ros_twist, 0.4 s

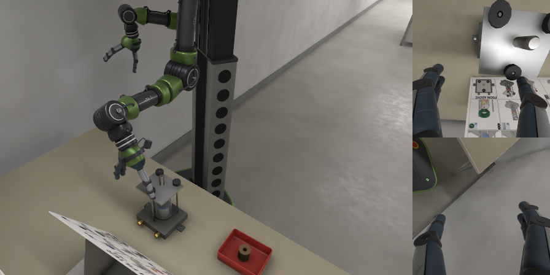R 270 -220 273, 52 0 -85, 85 0 52, 126, tips 0 -75 146, 12 74 147, -12 74 147. L 362 509 181, 0 0 -100, -50 86 0, 126, tips 0 75 146, 12 -74 146, -12 -74 146. Base. Camera 442 1222 882, -33 -73 -59, -92 38 4

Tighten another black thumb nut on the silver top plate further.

right_twist: {linear: {x: 0.000, y: -0.001, z: 0.000}, angular: {x: 0.00, y: 0.00, z: 0.00}}
right_gripper: {position: 0.126}
right_thumb: {thumb_x: 0.000, thumb_y: 0.000, thumb_z: 0.000}
right_index: {index_x: 0.000, index_y: 0.000, index_z: 0.000}
right_middle: {middle_x: 0.000, middle_y: 0.000, middle_z: 0.000}
left_twist: {linear: {x: -0.002, y: 0.000, z: 0.001}, angular: {x: 0.00, y: 0.00, z: 0.00}}
left_gripper: {position: 0.126}
left_thumb: {thumb_x: 0.000, thumb_y: 0.000, thumb_z: 0.000}
left_index: {index_x: 0.000, index_y: 0.000, index_z: 0.000}
left_middle: {middle_x: 0.000, middle_y: 0.000, middle_z: 0.000}
cmd_vel: {linear: {x: 0.000, y: 0.000}, angular: {z: 0.000}}
